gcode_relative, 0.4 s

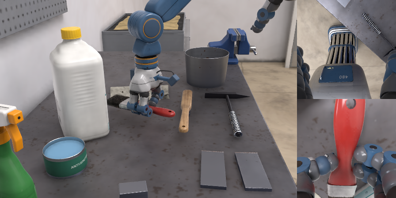R 596 -352 52, 0 0 -100, 95 32 0, 19, tips 0 -22 107, 15 19 109, -15 20 109. L 442 -71 279, 0 0 -100, 0 -100 0, 115, tips 0 72 116, 15 -71 117, -15 -71 117. Camera 1050 250 408, -55 -73 -40, -79 62 -3

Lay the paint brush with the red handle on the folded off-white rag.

T1 G91 G1 X-57.6 Y-54.7 Z31.7 A-0.1 B-0.2 C14.7 S4.3
